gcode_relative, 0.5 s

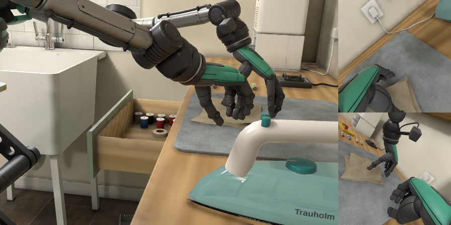R 620 -26 249, 27 24 -93, 69 62 36, 16, tips 15 31 125, 21 62 126, 4 63 125, -12 63 122, -27 65 109. L 677 127 226, -14 -6 -99, -99 7 14, 96, tips 15 10 124, 21 -100 126, 4 -104 125, -12 -104 122, -28 -101 104. Camera 607 -720 471, -13 94 -31, 99 15 3

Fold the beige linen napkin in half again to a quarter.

T1 G91 G1 X0.0 Y0.0 Z0.0 A0.0 B0.0 C0.0 S16.2
T2 G91 G1 X-0.6 Y-2.2 Z-8.4
